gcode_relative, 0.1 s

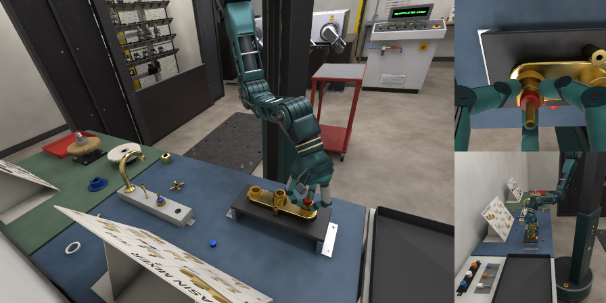R 105 486 115, 0 0 -100, 13 -99 0, 23, tips 0 -20 151, 17 10 151, -17 10 151. Base. Camera 408 827 568, -23 -81 -54, -94 34 -10

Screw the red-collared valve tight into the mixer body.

G91 G1 X0.0 Y0.0 Z0.0 A0.0 B0.0 C0.0 S7.7
